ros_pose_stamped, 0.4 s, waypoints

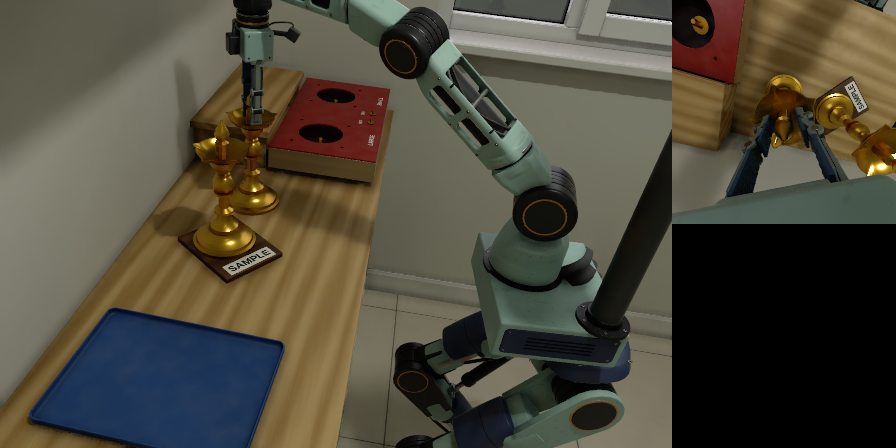R 599 -250 227, 0 0 -100, -45 89 0, 40. Base. Camera 390 887 739, 0 -82 -57, -99 -6 9
pose: {position: {x: 0.5991, y: -0.2501, z: 0.2269}, orientation: {x: -0.231, y: 0.973, z: 0.001, w: 0.001}}
gripper: {position: 0.0401}
base: {forward: 0.0000, left: 0.0000, turn_left: 0.000}

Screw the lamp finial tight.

pose: {position: {x: 0.5992, y: -0.2505, z: 0.2278}, orientation: {x: -0.461, y: 0.887, z: 0.001, w: 0.001}}
base: {forward: -0.0001, left: -0.0002, turn_left: 0.000}
